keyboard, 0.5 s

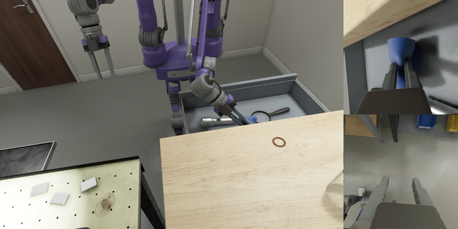R -294 374 617, 3 97 -26, -99 0 -10, 40. L 224 599 518, 68 68 -28, -72 69 -7, 12. Camera 682, -8 70 71, 99 12 0

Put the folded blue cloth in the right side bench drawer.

L> a68 f14 s11 k1 j4 x5
